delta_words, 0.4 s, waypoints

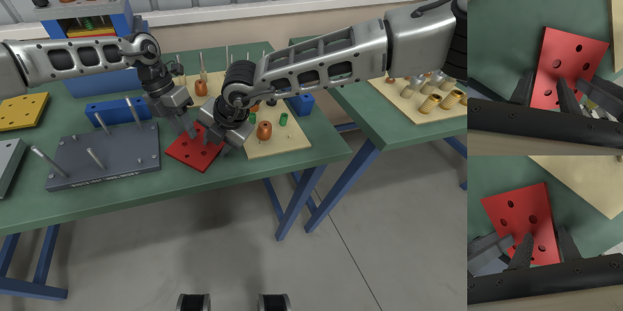R -45 405 347, -29 94 17, 81 34 -47, 41. L -125 404 394, 30 94 -17, 81 -34 -48, 40. Base. Head 0 52. Camera 418, 0 79 62, 100 0 0

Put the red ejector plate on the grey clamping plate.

R left 10 down 1 away 6 tipaway 0 close 2 L right 10 near 6 tipaway 0 close 2 B500500500 E500500
